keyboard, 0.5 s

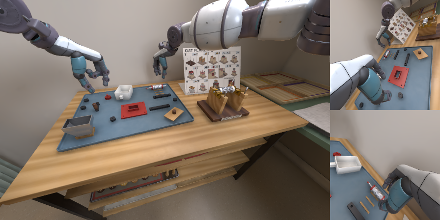R -28 259 695, -3 100 4, -59 -5 81, 40, tips 22 28 153, 30 88 155, 6 89 155. L -262 192 397, 0 100 0, -41 0 -91, 25, tips 21 -27 153, 22 -89 155, 9 -54 93. Camera 396, 0 62 78, 100 0 0

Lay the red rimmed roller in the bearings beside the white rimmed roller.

R> a22 f33 w27 i1 e15 j1 x1 L> x1
